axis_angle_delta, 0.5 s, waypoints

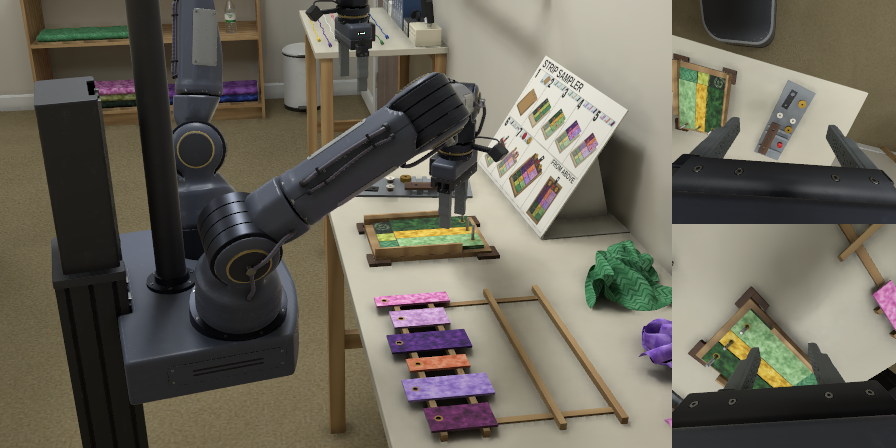R 505 -4 945, 1 0 -100, -74 -67 0, 60. L 420 340 1127, 0 0 -100, 0 100 0, 110. Base. Camera -131 -1337 1629, 26 86 -43, 95 -30 -1

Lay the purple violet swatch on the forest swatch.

right position: -8.1 -11.3 -0.9; rotation: 0.01 0.00 -1.00 60.0
left position: 0.0 0.0 0.0; rotation: 0.53 -0.85 0.06 0.1
